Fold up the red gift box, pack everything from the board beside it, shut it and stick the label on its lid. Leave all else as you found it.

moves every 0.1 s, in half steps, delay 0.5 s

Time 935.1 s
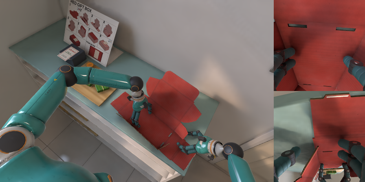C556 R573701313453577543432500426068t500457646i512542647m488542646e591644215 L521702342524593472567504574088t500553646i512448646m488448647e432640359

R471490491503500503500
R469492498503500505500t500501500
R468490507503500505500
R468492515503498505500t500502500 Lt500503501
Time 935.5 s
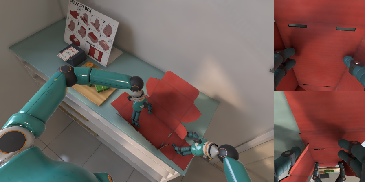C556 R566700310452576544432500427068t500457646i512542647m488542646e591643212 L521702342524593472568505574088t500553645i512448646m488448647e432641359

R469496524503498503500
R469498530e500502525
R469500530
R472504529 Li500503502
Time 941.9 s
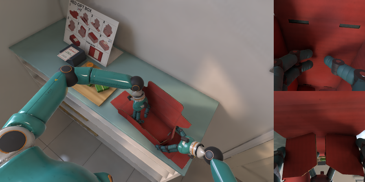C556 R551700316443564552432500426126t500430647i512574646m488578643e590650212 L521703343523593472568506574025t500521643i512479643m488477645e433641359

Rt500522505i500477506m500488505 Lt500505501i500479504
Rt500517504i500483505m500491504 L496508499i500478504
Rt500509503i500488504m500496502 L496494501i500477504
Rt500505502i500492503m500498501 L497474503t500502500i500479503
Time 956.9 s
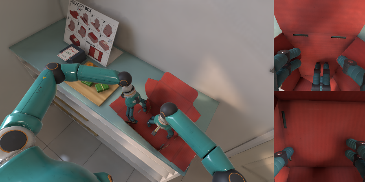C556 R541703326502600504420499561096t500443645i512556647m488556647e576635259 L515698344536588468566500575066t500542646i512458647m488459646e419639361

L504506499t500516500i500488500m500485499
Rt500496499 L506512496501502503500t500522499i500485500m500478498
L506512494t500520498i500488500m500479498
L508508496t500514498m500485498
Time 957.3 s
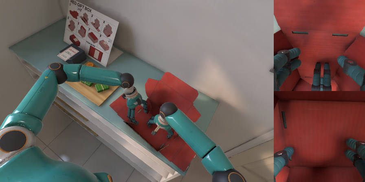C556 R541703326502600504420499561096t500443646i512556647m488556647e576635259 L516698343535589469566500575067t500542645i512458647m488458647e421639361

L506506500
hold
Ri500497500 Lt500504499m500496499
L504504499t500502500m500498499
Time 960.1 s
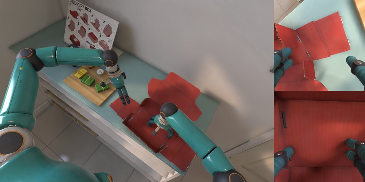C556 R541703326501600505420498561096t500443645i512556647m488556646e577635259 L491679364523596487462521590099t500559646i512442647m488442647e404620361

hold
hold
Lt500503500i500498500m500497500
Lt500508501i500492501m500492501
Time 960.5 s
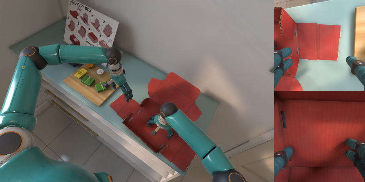C556 R541703326501600504420498561096t500443645i512556647m488556646e576635259 L489677365513599489428517567099t500559646i512442647m488442647e407618361

Lt500510501i500487500m500487500
Lt500513500i500487500m500488500
Ri500498500 Lt500509499i500492499m500492499
hold
Rt500497501 Lm500499500
hold
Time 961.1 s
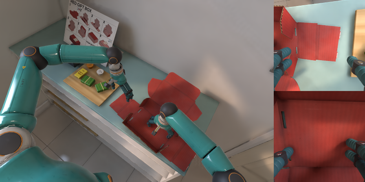C556 R541703326502600504420499561096t500443645i512556647m488556646e576635259 L489677365513599489426517566106t500562646i512439647m488439647e408618361

Ri500498501 L501504503t500495500i500504500m500505500
L499516510t500487500i500512500m500512500
L495528515t500488500i500512500m500512500
L494532519498500499500t500490500i500511500m500511500
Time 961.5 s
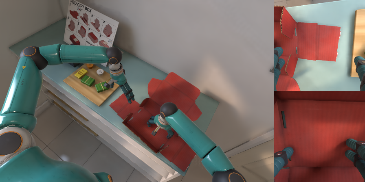C556 R541703326502600504420499561096t500443645i512556646m488556646e576635259 L489677365513599489427517566126t500574646i512426647m488427646e408618361

L496532520t500493500i500511500m500511500
L496530520t500495500i500511500m500511500
Rt500497499 L494532517t500495500i500511500m500511500
L498532514t500494499i500511498m500511497e500506500
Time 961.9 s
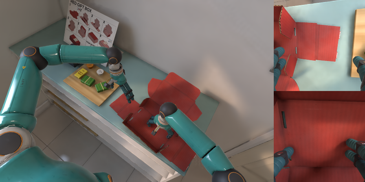C556 R541703326502600504420499561096t500443646i512556646m488556646e576635259 L489678366513599489427517566125t500572646i512429647m488430647e408618361

L499532508t500493500i500511494m500512493
L500530506501500498500t500492499i500512488m500513487
L498532506t500491498i500512486m500512487
Rt500496500 L499530508t500491495i500511490m500511491
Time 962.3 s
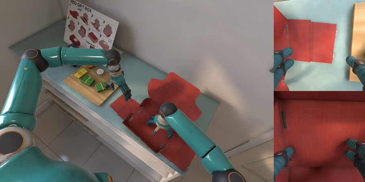C556 R541703326502600504420499561096t500443646i512556646m488556646e576635259 L487685370513598488427518565094t500558646i512446647m488446647e407622361

L501530509t500491492i500511495m500510496
L503526505t500489488
L502520501498500499500t500489488
L502516501t500491492
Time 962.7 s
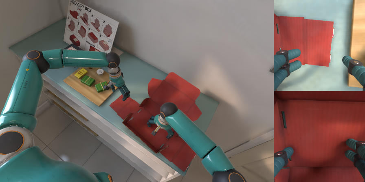C556 R541703326502600504420499561096t500443645i512556646m488556646e576635259 L486692372513598488427518565071t500550646i512461641m488462640e407624361

Ri500497501 L502516501t500493497
L502516501t500495500i500501500
L502516501t500505503i500502499m500502499
Lt500497500i500501500m500501500
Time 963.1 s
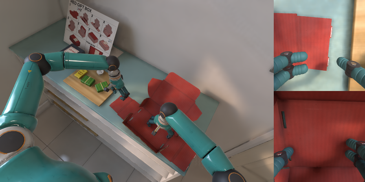C556 R541703326502600504420499561096t500443645i512556646m488556646e576635259 L486697373514598488427518566045t500537637i512474631m488475631e407627361

Rt500497501
L502502501
hold
L502504501
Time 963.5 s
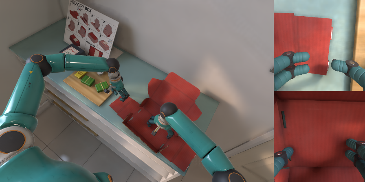C556 R541703326502600504420499561096t500443645i512556646m488556646e576635259 L486700373514598487427519565034t500528629i512476631m488476631e407629361

Ri500498501 L502512501
L501522503
L501524503
L504516501
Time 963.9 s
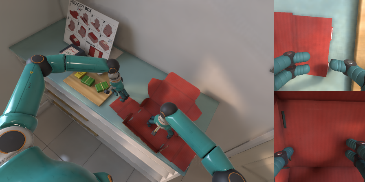C556 R541703326502600504420499561096t500443646i512556647m488556646e576634259 L486702373514598487427519565030t500525630i512477631m488477631e408629361

Rt500496499 L510510495
L514504490
L514502490
L516502489
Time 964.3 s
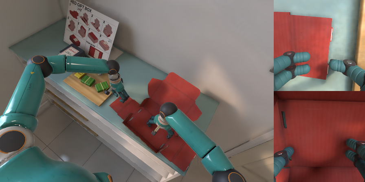C556 R541703326502600504420499561096t500443646i512556647m488556646e576634259 L486704373514598487427519565030t500524629i512477631m488477631e408630361

Rt500497500 L514502490
Rt500499500 L511500493500500500500t500496500
L508498494t500494499
Rt500500501i500500501 L508494494501500503500t500493499
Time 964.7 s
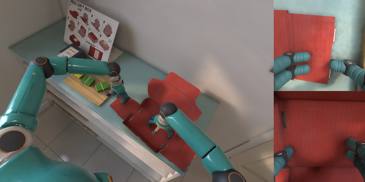C556 R541703326502600504420499561096t500443646i512556647m488556646e576635259 L487707372514598487427519565031t500525630i512477631m488477631e409632362

Rt500501501 L508486494t500492498e510484501
L508480494501502503500t500491497
Rt500502500 L511476493503502503500
Ri500501500 L514474490503500503500t500490496
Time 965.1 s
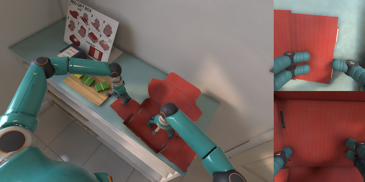C556 R541703326501600505420498560098t500440645i512555647m488556646e577635259 L488706371513598488426518565034t500528630i512477631m488477631e410632362

Rt500502500 L517474487501500503500t500490496
Rt500503500 L520472483501502503500t500490496
Rt500503501 L526472479t500490496
Rt500504501 L529476476t500491496
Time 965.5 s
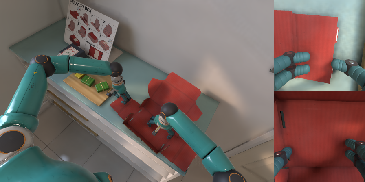C556 R541703326501600505420498560098t500441645i512555647m488556646e577635259 L488704371511599490426515566033t500528631i512477631m488477631e411629362

Ri500501501 L532484473
L534490473498500499500
Ri500501501 L531496475
Rt500504502 L523500480498500499500t500500503
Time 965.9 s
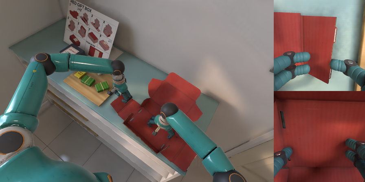C556 R541703326501600505420498560098t500441645i512555646m488556646e577635258 L490698370509599492426511566031t500526630i512477631m488477631e413626362

L499498504495500496500t500502504
L475498525490500491500t500504505
Rt500504501 L458510539489500488500t500505504
L455522542488500486500t500505502
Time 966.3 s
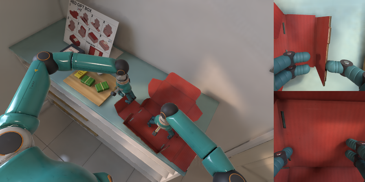C556 R542703326502600505420499560097t500442645i512556646m488556646e577635258 L494693366509599493426511566024t500519625i512477631m488477631e417624362

L459536541485500482500e447518495
L467542536485500482500
Rt500504500 L481528521489500488500t500501500
hold
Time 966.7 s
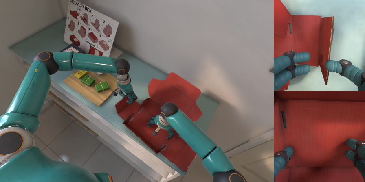C556 R542703326502600504420499560097t500442646i512556647m488556646e577634259 L495691365512599489426516566024t500519628i512477631m488477631e415625362

hold
hold
Ri500499500 L513500492492500491500t500504500i500496500m500496500
L522500484485500482500t500511502i500488504m500488504
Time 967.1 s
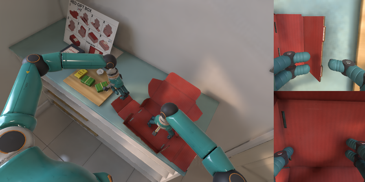C556 R542703326502600504420499560097t500442646i512556647m488556646e577634259 L486698373523595479429531563028t500523630i512477631m488477631e404629361

Rt500505501 L520504483480500479500t500514508i500483510m500483510
L518506485478500478500t500513509
L525504483480500477500t500508508
L531498475482500479500t500504504
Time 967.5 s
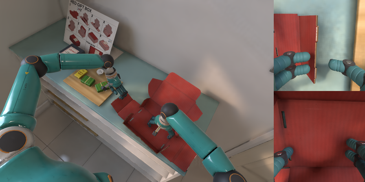C556 R542703326502600504420499560097t500443645i512557647m488556646e577634258 L485699374525594478430534563029t500523630i512477631m488477631e402630361

Ri500499501 L537496470483500482500t500501501i500500501m500500501
L540498469486500485500e508516501
Rt500506501 L538500468491500489500
Ri500498501 L535498469494500492500
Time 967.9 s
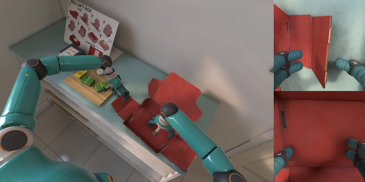C556 R542703326502600504420499560097t500442645i512557646m488556646e577634259 L490699370539585465436552557058t500537637i512462639m488462639e401635360

L531492475
L528484478
L522472484498500499500
L514462490t500497500
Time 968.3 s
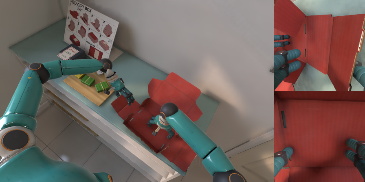C556 R542703326502600504420499560097t500442645i512557646m488556646e577635259 L496698364549575456444566550064t500541641i512460641m488460641e402640360

Ri500498502 L510452495498500499500
L511446497497500497500
Ri500497502 L516444490497500497500t500496500e503474503
Rt500506501 L523446482497500497500e510474503
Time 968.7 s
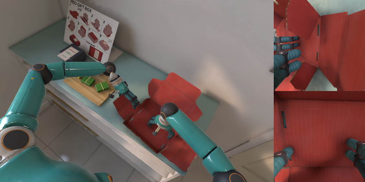C556 R542703326502600504420499560097t500442645i512557646m488556646e577635259 L503697358552571453447570548066t500543640i512460641m488460641e404641360

Ri500497501 L534456473497500497500e516484503
L543468466497500497500t500497499e527492502
L547488461497500497500e531502502
L546500462497500497500e531506502
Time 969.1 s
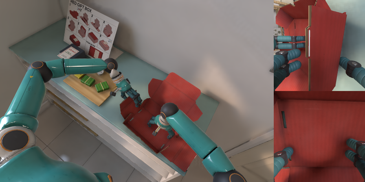C556 R542703326502600504420499560097t500443645i512557647m488556646e577635258 L507686355553570452448571547065t500543640i512460641m488460641e405637361

Rt500507502 L540514467495500496500e529514501
L533518475t500501500
Ri500497500 L522516484
L511508493t500502501
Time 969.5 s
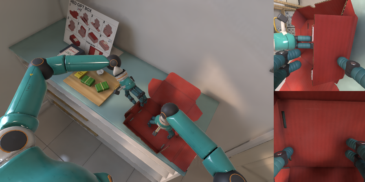C556 R542703326501600504420498560097t500443645i512557647m488556646e577635258 L513676349555568451449573545063t500540640i512460641m488460641e408633362

Rt500507501i500497500 L481482519t500503501
L456456545501500503500
Ri500496501 L438452560504500506500t500503501
L436462561506500506500e454464498
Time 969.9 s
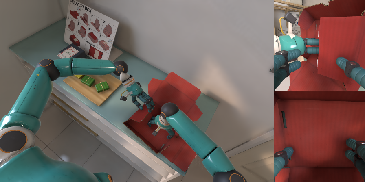C556 R542703326502600504420499560097t500443646i512556647m488556646e577635259 L522677342556565450451576543061t500538639i512460641m488460641e415635362

Rt500507500 L431478564506500506500e455470496
L428492565504500508500t500499500e458482493
L428510565503500505500e460494493
L435524559503500503500
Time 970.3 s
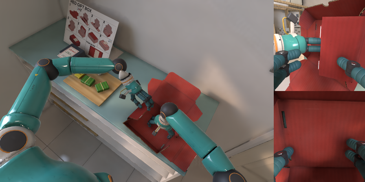C556 R542703326502600504420499560097t500443646i512557646m488556646e577635259 L518673345556566450451575544063t500540640i512460641m488460641e412633362

L459522535
Ri500495501 L489504515
hold
hold
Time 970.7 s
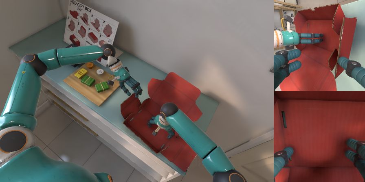C556 R542703326502600504420499560097t500443645i512557646m488556646e577635259 L503667359553571453447571547065t500542641i512460641m488460641e402627361

R498500499i500494502 L514496490515500518500t500498497i500504494m500504494
R499474497e503478499 L529490476529500535500t500492492i500512489m500512489
R499438496t500504501 L540486467535500541500t500489489i500512490m500512490
R501412492502496501500t500496500i500502499 L543490459538500540500t500491492i500510494m500510494
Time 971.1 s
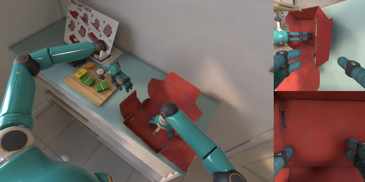C556 R542703326502600504420499560097t500443645i512557646m488556646e577635259 L493670367552572454446570548064t500541641i512460641m488460641e396628360

R510414476506480502500t500494500i500504499 L552496452538500538500t500495496i500509498m500509498e601454499
R526428460511464504500i500504499 L565506443537498535500t500497499i500505500m500505500e621456491
R539452445515454505500 L572522433532498530500t500497500i500505500m500505500
R541474438517448506500 L572542429526500523500t500493500i500504500m500504500
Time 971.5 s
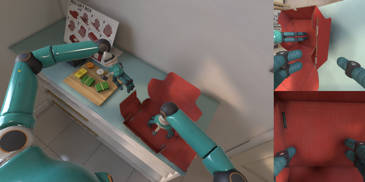C556 R541701326502600504420499560089t500448646i512553648m488556646e577633259 L496670365543582462438557554055t500538637i512465636m488466636e401624361

R541482438517446506500 L565560437517500514500t500496499i500501499m500501499
R540484442519448506500 L557574447506500506500t500491497i500505498m500505498
R538492449522448505500 L550584457t500497500i500501500m500501500
R533502458523450506500 L543590464500500500500t500496499i500504499m500504499e552544481
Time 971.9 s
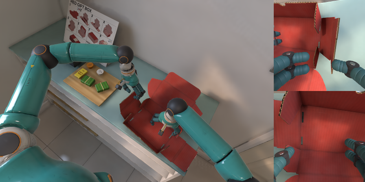C556 R543684322501600508415496552093t500445646i512554647m488556646e582624251 L505669357520597484428525564035t500529629i512476630m488476630e422614360

R529516469527452507500 L526598477t500500501i500499501m500499501e533548488
R526528479531452508500 L508602488t500497499i500503499m500503499e516552495
R520538490533454509500 L499578496t500501501i500499501m500499501
R518542497537456510500e497522451 L498542499t500501501
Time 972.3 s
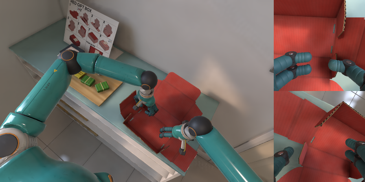C556 R553677308490597521401487510095t500443646i512555647m488556646e590622228 L521681342505600501425503566024t500522628i512480630m488480630e445617356

R515548501537458510500 L498526499i500498501m500498501
R514554502539460509500 L498524499
R513558504539460511500 L498522499t500501501
R515554507537462510500 Lt500501502i500498502m500499501
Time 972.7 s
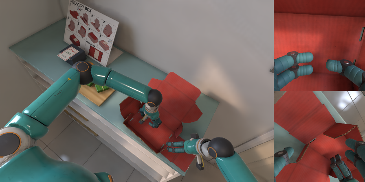C556 R559680301475591534406485471095t500443646i512555647m488556646e592624208 L527702336504600501425502566019t500519628i512482630m488482630e453628353

R508532507523476506500 Lt500501503
Li500498503
R499500502503498499500 Lt500501504i500497504
Lm500498502
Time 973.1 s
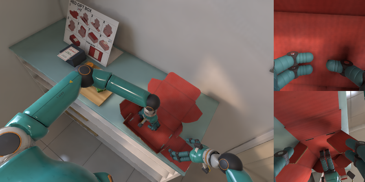C556 R561690301456577547421491440095t500443646i512555647m488556646e591632200 L527707336505600502425503566020t500520628i512482629m488482630e453631352

Lt500501505
Li500496504
Li500496504m500498502
R504500501 Lt500502505i500496504
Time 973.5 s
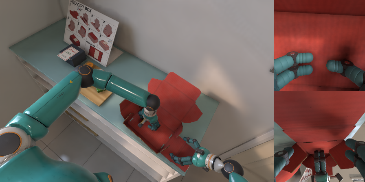C556 R563696302444566550433499426095t500443646i512555647m488556646e591642200 L527708336505600502425503566020t500520627i512482629m488482630e453631352

hold
R503500503 Lt500503505i500496504
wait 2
Lt500504505i500495504
R498508506499500502500t500492500i500508500m500508501
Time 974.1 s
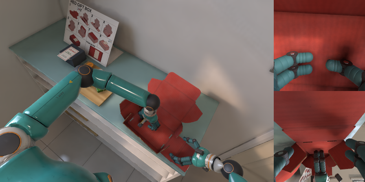C556 R563696302444566550433500425095t500443646i512555647m488556646e590642200 L526707336505600502425502566020t500519629i512482630m488481631e454631352

R493518515503500505500t500484499i500515500m500516500
R491520516504498506500t500479497i500523496m500523497
R494516511t500477491i500526490m500525490 Lt500505505
R498512508t500477486i500528485m500526485 Li500494505
R498512508t500478484i500524485m500524485
R495512509t500483487 Lt500505505
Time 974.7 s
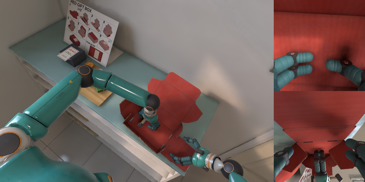C556 R563697302444566550433500425099t500442646i512557647m488558646e590642200 L526707336505600502425502566020t500519629i512482630m488481631e454631352

R492512510 Li500493505
R487510513i500503498 Lt500505505
R484506516e502500513 Lt500506505
R481504521e503498518 Li500492504m500499500
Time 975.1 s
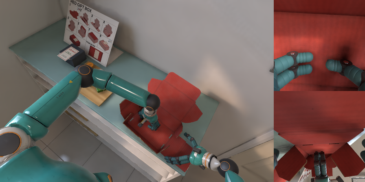C556 R561700304442563551434500425126t500415639i512586639m488586639e590646202 L527707336505600502425502566020t500519629i512482630m488481631e454631352

R478502522
R477500524
R478500522 Li500491505m500499500
R482502517 Lm500500499
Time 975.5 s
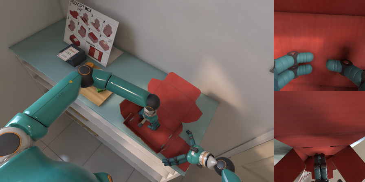C556 R559702306442563551434500425126t500398626i512602629m488603629e590648204 L527707336505600502425502566020t500519629i512482630m488481631e454631352

Li500491505m500501500
Li500490505
Lt500507506
hold
